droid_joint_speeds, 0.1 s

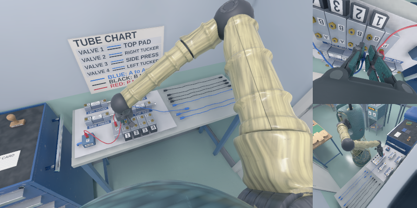R joints 109 24 50 121 -117 -57 104, 654 -17 103, 37 1 -93, -3 100 -1, 14. Torso joints 766. Base. Head -18 47. Camera 126 -25 764, 65 -21 -73, -31 -95 0

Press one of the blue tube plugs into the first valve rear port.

[-0.07, -0.03, -0.04, -0.04, -0.08, 0.02, 0.05, 1.00, 0.000, 0.000, 0.000, 0.00, 0.00, 0.00]
